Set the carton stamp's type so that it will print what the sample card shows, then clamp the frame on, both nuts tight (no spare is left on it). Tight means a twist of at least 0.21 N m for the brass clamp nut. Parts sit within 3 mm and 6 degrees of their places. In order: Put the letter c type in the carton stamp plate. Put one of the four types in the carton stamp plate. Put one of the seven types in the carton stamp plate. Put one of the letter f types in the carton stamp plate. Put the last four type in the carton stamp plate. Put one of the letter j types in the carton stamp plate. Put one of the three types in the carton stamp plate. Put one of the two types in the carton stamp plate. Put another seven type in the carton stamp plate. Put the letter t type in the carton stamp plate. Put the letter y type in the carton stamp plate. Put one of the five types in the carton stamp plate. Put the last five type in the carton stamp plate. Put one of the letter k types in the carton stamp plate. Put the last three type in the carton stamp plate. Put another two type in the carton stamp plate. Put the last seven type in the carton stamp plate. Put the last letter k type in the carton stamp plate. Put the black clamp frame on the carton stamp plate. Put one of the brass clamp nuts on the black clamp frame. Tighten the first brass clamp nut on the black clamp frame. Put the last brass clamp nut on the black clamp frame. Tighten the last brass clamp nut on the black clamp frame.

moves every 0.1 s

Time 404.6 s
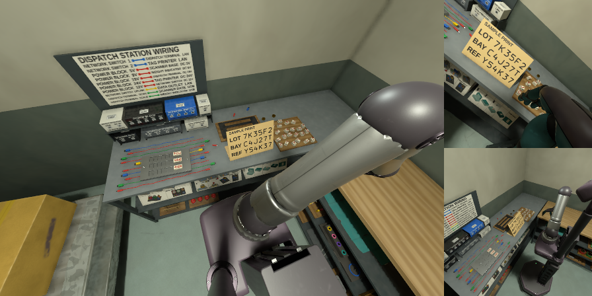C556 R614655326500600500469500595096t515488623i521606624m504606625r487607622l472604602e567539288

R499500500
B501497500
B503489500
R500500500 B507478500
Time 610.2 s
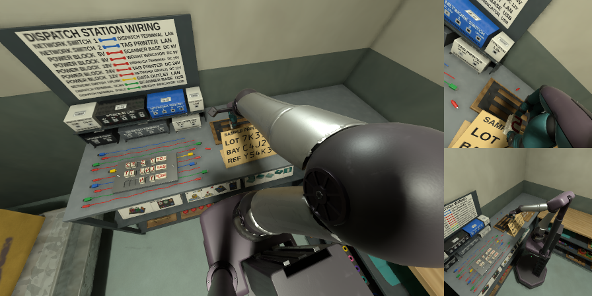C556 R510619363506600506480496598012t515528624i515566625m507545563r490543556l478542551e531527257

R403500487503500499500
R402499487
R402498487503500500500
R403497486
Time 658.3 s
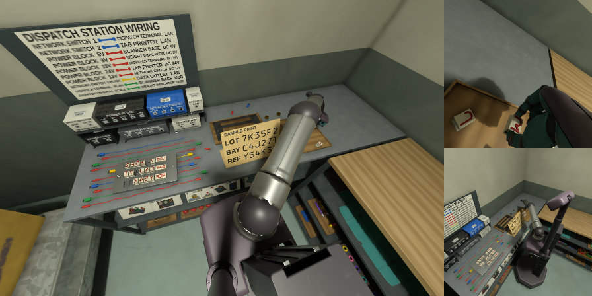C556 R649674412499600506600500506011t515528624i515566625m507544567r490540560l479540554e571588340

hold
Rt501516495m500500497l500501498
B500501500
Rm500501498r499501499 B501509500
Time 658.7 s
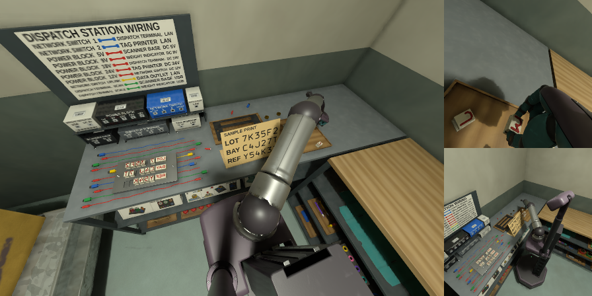C556 R649674411499600506600500507011t515528624i515566625m507544563r490541557l478541551e571588340

B501524500
B502539501
Rr500501499 B502544501
B503539501
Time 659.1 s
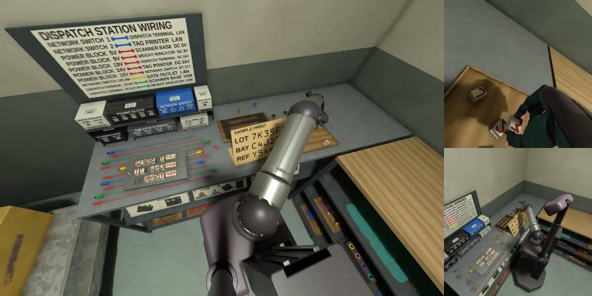C556 R649673412500600506600500507012t515528624i515566625m507545563r490542556l478541551e573587340

B502523500
hold
hold
hold
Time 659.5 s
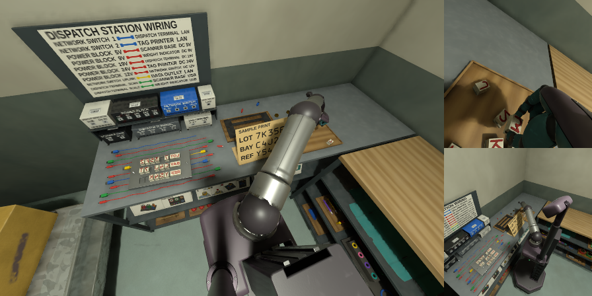C556 R649674411499600506600500506012t515528624i515566625m507545563r490542556l478541551e570588340

hold
hold
hold
hold
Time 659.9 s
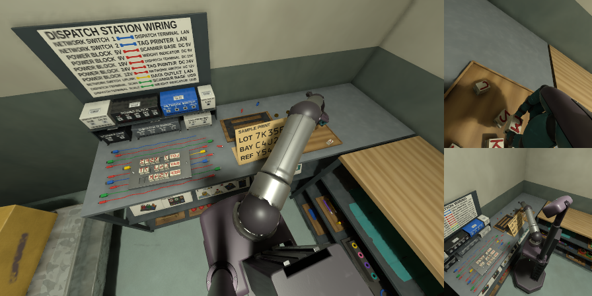C556 R649674412499600506600500507012t515528624i515566625m507545563r490542556l478541551e571588340

hold
R499485498
R498471498
R496451498500499500500
R492438498500497500500
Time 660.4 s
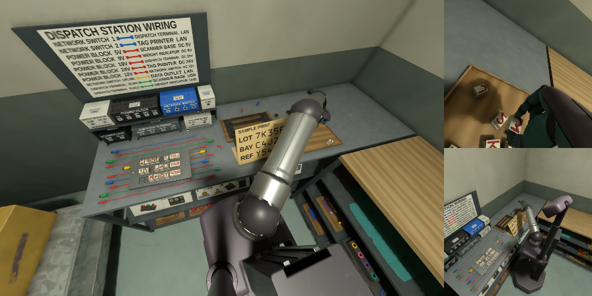C556 R649668411500600506600500507012t515528624i515566625m507545563r490542556l478541551e570584339

R480429496500489500500
R464424493500481499500
R442424488499469499500
R424424484499460499500
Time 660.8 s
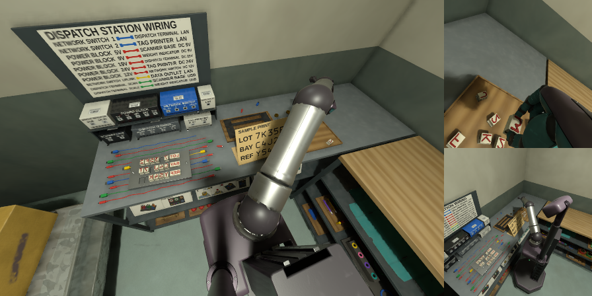C556 R641646410499600506597499522012t515528624i515566625m507545563r490542556l478541551e564565331

R412425480499454498500e475420427
R408427478499451498500
R407439477500449498500
R406454477500449498500
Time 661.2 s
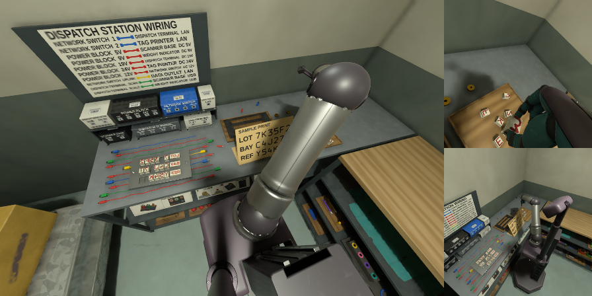C556 R618627406499600504580498560012t515528624i515566625m507545563r490542556l478541551e557542309

R405473477500448498500
R404485476500448498500
R405493473501448498500
R406497472501449499500e512493455
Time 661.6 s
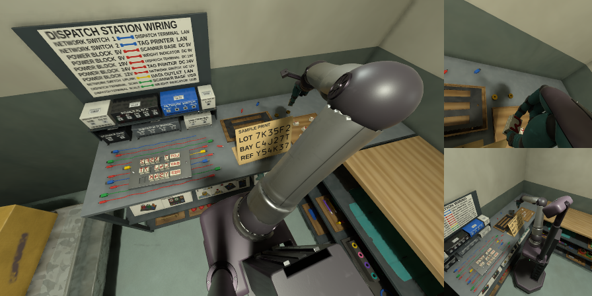C556 R589618399499600503537497593012t515528624i515566625m507545563r490542556l478541551e555534291

R407499472502449499500e518499463
R408501473502449499500e524504471
R409501472502448500500
R409501471502448500500
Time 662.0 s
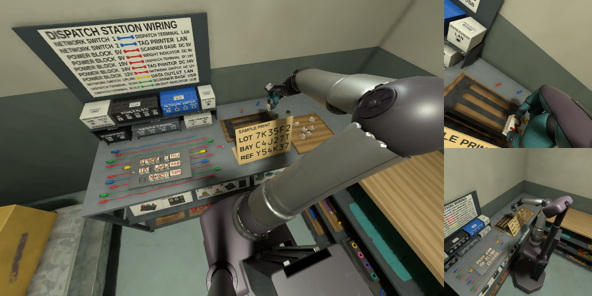C556 R557618391500600504478496597012t515528624i515566625m507545563r490542556l478541551e560534281

R409499470502448501500
R409498469502448501500
R409497468502449501500
R409497467502449501500
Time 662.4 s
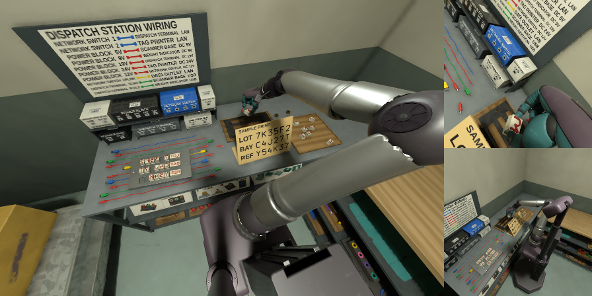C556 R533619383499600505436495576012t515528624i515566625m507545563r490542556l478541551e569538281

R409498466502449502500
R409499465502448502500
R410499464501448502500
R410499464501449502500
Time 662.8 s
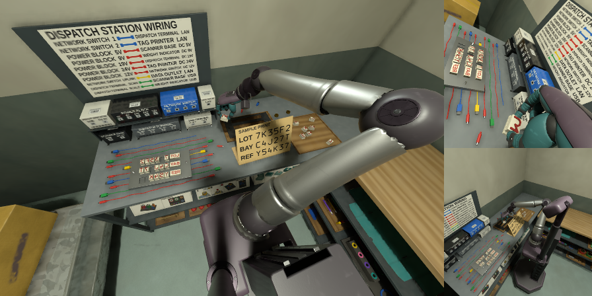C556 R501619372495600505404494526012t515528624i515566625m507545563r490542556l478541551e574544293

R410498464501449502500
R411498464501449502500
R412499463501449503500
R412502461500449503500
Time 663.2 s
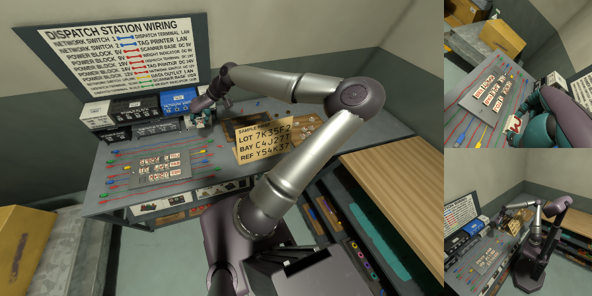C556 R474618362491600503404492472012t515528624i515566625m507545563r490542556l478541551e569552314

R412516459500450503500
R411531458500450502500
R411549458500450502500
R412561458500449502500
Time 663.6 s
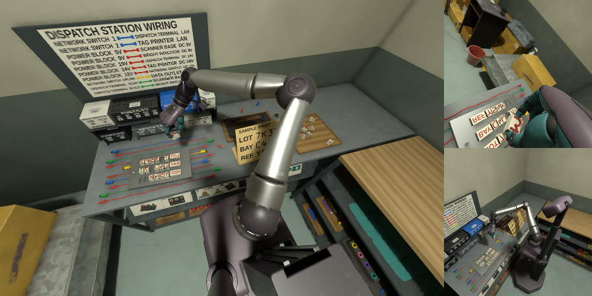C556 R450623352489599498427490432012t515528624i515566625m507545563r490542556l478541551e548564338

R412569457500449503500
R413572457500449503500
R415573456500450502500
R420574457500453502500
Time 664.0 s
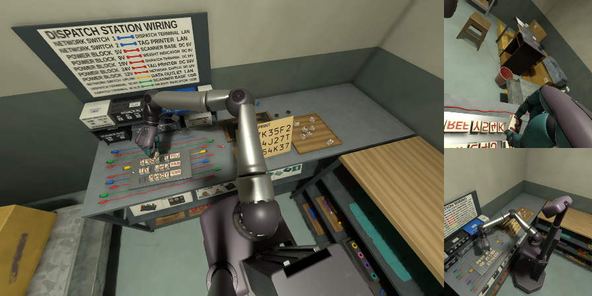C556 R423643340489599491473488404012t515528624i515566625m507545563r490542556l478541551e512584350

R433575462500460501500
R449575468500469501500e409564469
R469564478500480501500
R485550487500489501500
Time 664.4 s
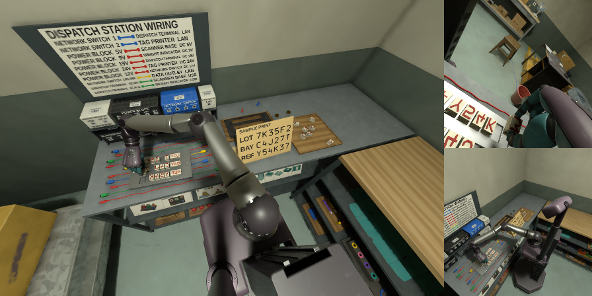C556 R403666329493599486514487402012t515528624i515566625m507545563r490542556l478541551e482604343

R495530494
hold
hold
R501501499
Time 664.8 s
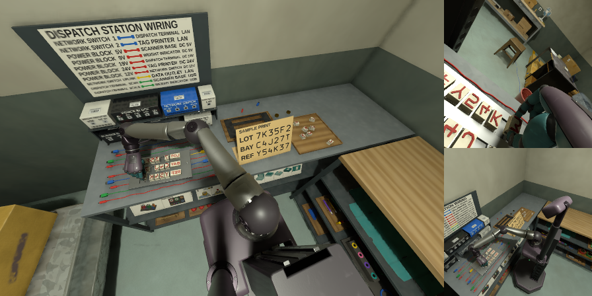C556 R400677327493599486521487403012t515528624i515566625m507545563r490542556l478541551e478609341

hold
hold
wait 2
R503499500
hold
